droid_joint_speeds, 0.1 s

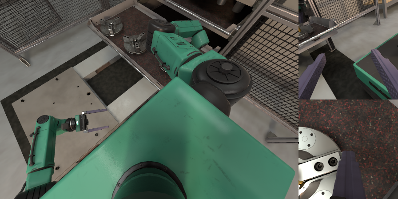R joints 78 14 110 78 -55 -51 122, 305 -632 66, 31 -40 -86, -78 -62 1, 0. L joints 25 32 -38 72 118 -98 65, 321 62 80, -50 -85 -18, -82 53 -20, 80. Torso joints 436. Camera 75 -38 625, 28 -25 -93, -69 -72 -1

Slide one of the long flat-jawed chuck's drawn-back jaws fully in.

[0.25, 0.15, -0.12, 0.03, -0.25, -0.14, -0.02, 1.00, -0.02, 0.05, 0.01, 0.12, 0.03, 0.03, 0.08, 0.00, -0.021]
